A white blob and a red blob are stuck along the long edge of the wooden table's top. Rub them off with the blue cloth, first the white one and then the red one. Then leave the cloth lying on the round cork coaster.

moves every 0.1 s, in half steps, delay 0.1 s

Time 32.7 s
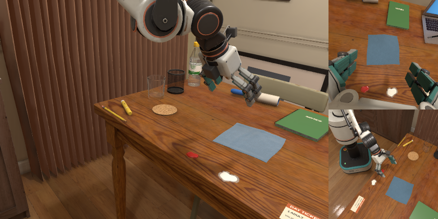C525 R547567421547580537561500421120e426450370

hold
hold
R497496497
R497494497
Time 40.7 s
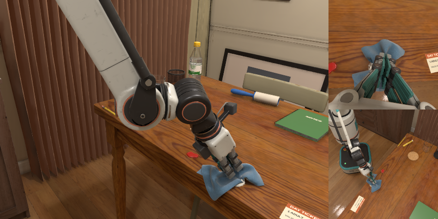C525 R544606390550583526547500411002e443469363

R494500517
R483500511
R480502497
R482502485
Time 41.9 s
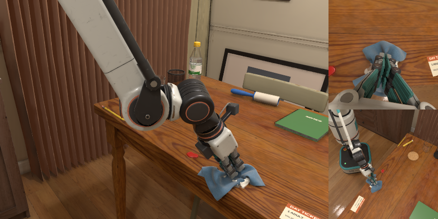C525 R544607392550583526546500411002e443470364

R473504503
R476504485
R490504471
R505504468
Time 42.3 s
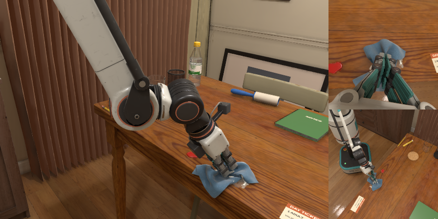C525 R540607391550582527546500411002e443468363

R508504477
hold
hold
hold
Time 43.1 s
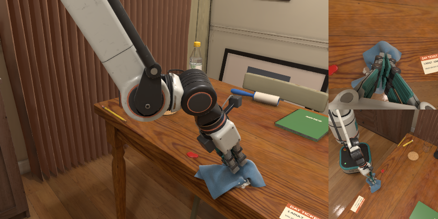C525 R548599390549583526547500411002e441465362

R575496528
R571514526
R553534518
R530546511
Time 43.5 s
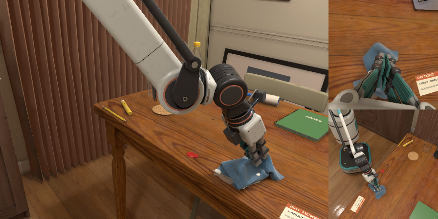C525 R563602396549583526547500412002e446475365

R509536510
R494516511
R487504501
R488502491
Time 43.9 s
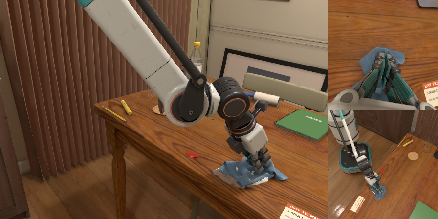C525 R564607398550582526546500411002e448480366

R496502482
R506502477
R515502482
R517502494
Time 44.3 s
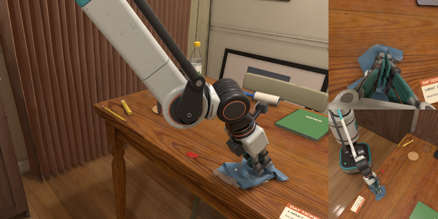C525 R565607394550582527547500412002e449480364

R514502509
R502502522
R484502526
R470502523
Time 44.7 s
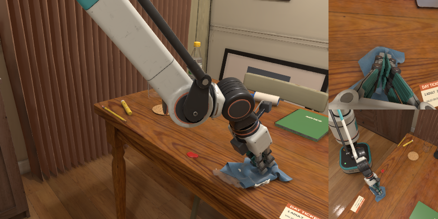C525 R565607398550582526546500411002e449480366

R465502508
R469502493
R482502479
R497502473
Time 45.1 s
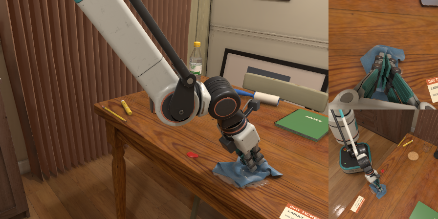C525 R560607397550582527546500411002e447477366

R506502483
R510502497
R505502517
R493502531
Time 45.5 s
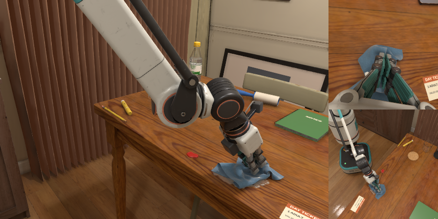C525 R561607397550583526547500411002e448478366

R474502535
R461502530
R458502510
R464502489
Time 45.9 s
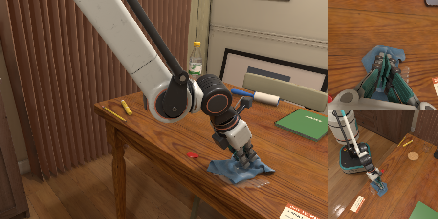C525 R554607402551582526546500411002e445475369

R481502472
R498502465
R503502475
R502502490
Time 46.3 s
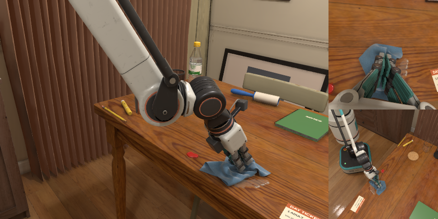C525 R552607397550582527547501412002e445474366

hold
hold
R500478496
R500452496
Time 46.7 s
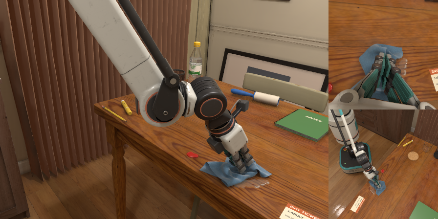C525 R553606397550582526546500411002e445473366

R496424499
R493408502
R473410509500498500500
R448426519500494500500
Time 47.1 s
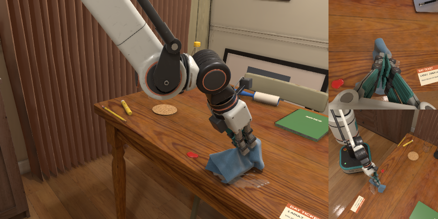C525 R550588398549583526547500412002e436460365

R423456529500488500500
R408484534500486500500
R408498534500486500500
R415500533499486502500
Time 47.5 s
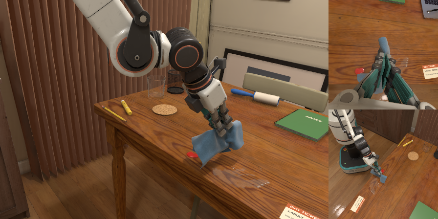C525 R532583405547583530555499416002e427450367

R433500524501490503500
R453500517501494503500
R476498506
R491496501500498500500
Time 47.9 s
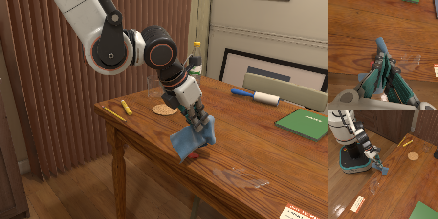C525 R522584409545583533559500419002e423447368

hold
hold
hold
hold
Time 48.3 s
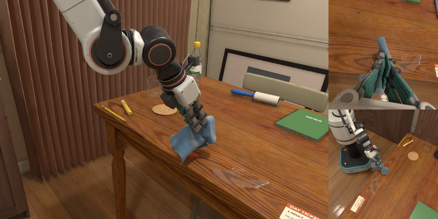C525 R522583409545583533560500420002e423447368

hold
hold
hold
hold
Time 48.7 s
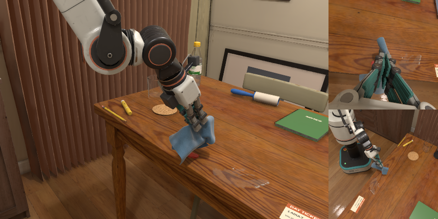C525 R522583409545583533560500420002e423447368

hold
hold
hold
hold
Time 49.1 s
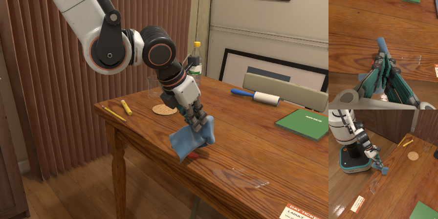C525 R522583409545583533560500420002e423447368

hold
hold
R518500485500502500500
R539502470500504500500
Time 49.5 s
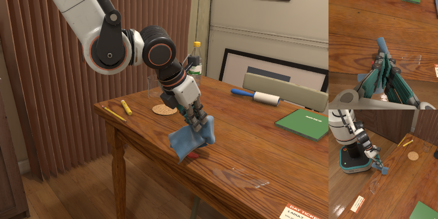C525 R523584408545583532559500419002e424448368

R562502454502506501500
R574502444501508498500
R582504439501510498500
R584504439501510498500
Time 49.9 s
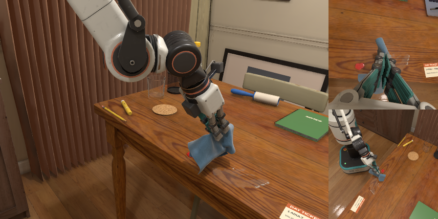C525 R539585397546583531555500416002e431453363

R584504439501510498500
R584506439501510498500
R579512442499510497500
R567524450499510497500
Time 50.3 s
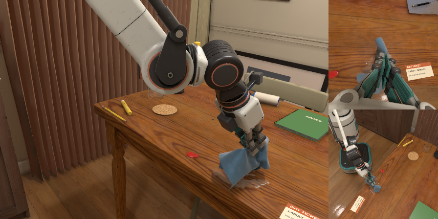C525 R558588384549583527549500413002e439462358

R540548468
R516566487501502498500
R501568496
R498558499
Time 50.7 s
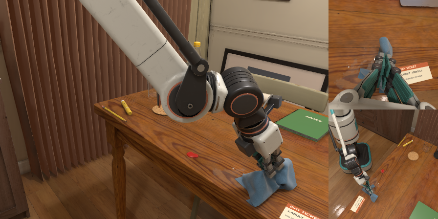C525 R564601380550582526546500411002e446474356

R496536505
R495514509
R489504502
R488504493
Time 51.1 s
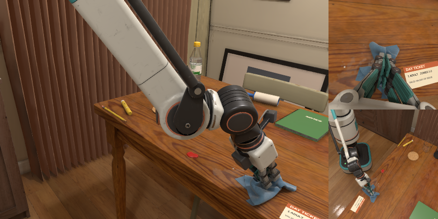C525 R563607381550582526546500411002e448477357

R495504483
R503504480
R514504486
R520504497
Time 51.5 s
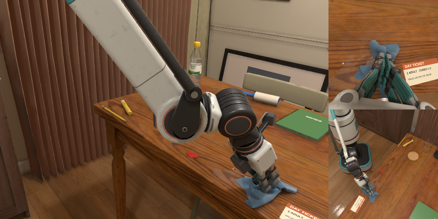C525 R563607378550582526546500411002e449478356

R517504511
R509504521
R494504521
R480504518
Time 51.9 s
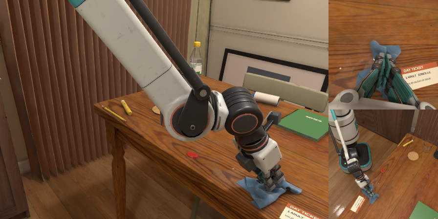C525 R565607381550583525546499411002e449479357

R475504504
R473502492
R471502502
R470502523500498500500
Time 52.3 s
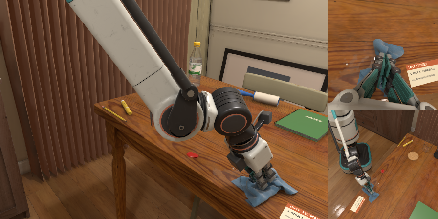C525 R560607381551582526546500411002e448476358

R469502538500496500500
R470502540
R471502538502498501500
R469502538502496501500
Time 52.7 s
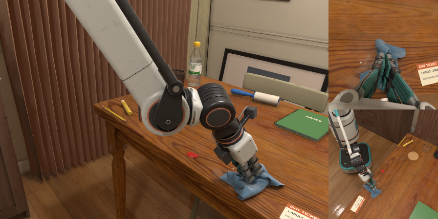C525 R554607389551582527548499412002e446474362

R464502529
R460502522
R457502507
R455502496
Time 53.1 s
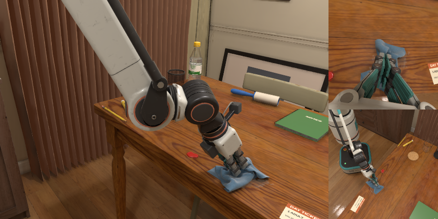C525 R546607394551582528549499413002e444471364

R453502489500500504500
R458502487
R474502490
R489502496
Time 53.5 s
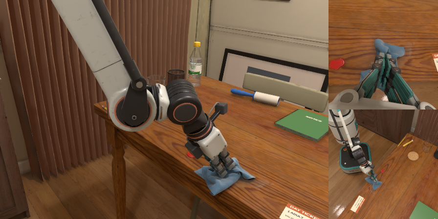C525 R538607392550582528549500413002e442468364

hold
hold
R496478499
R496450499
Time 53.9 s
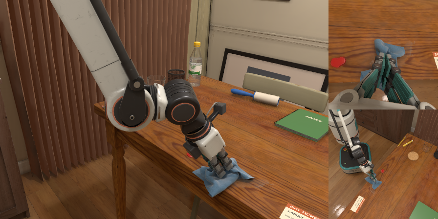C525 R538606392549583528549500413002e441466363

R498422499
R495406502500498500500
R477412521500494500500
R459430542501492498500
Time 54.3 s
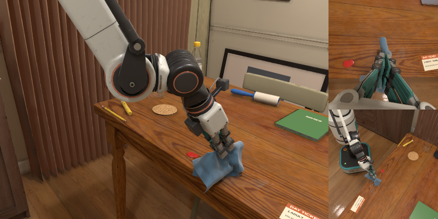C525 R535588394547583529551501414002e431453363

R446458559501490498500
R440484563500486500500
R449498552500488500500
R463500536500492500500
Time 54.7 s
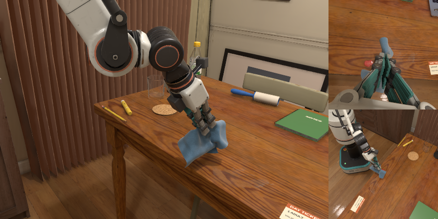C525 R524583407546583532558499419002e424448367

R480498518
hold
hold
hold
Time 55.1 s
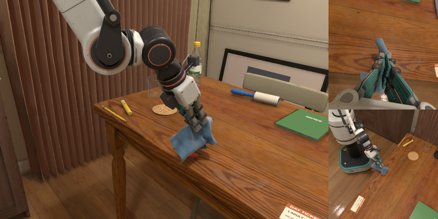C525 R522584409545583533559500420002e423447368

hold
hold
hold
hold
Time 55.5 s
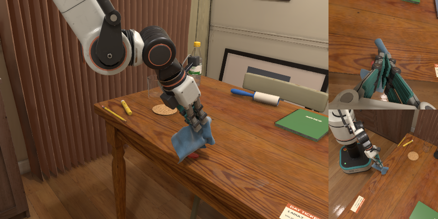C525 R522584409545583533559500420002e423447368

hold
hold
hold
hold
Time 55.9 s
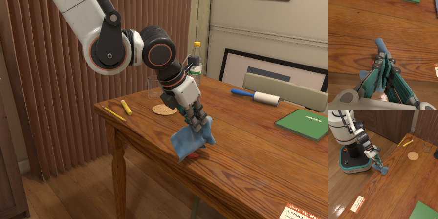C525 R522584409545583533559500420002e423447368

hold
hold
hold
hold
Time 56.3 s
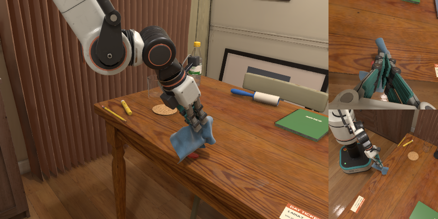C525 R522584409545583533559500420002e423447368

R493518506
R491540514
R493562514
R495572509
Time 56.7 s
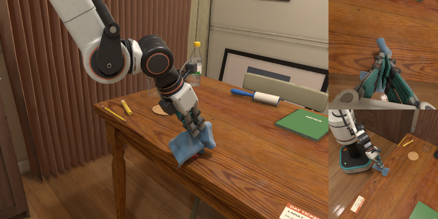C525 R521592412545583533559499419002e428453371

R497566501
R496552499499498502500
R494528504
R492508510
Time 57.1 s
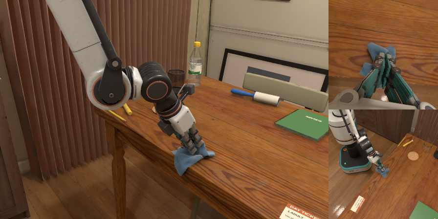C525 R520605413545583533560500420002e435462374

R490500505
R491500495
R499502487
R507502486
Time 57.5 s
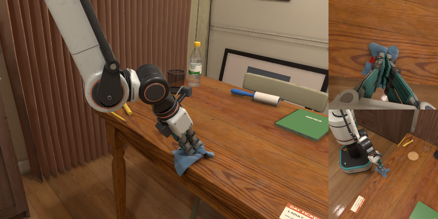C525 R519605412544583533560500420002e436462374

R514500492
R516500502
R510500512
R502502518
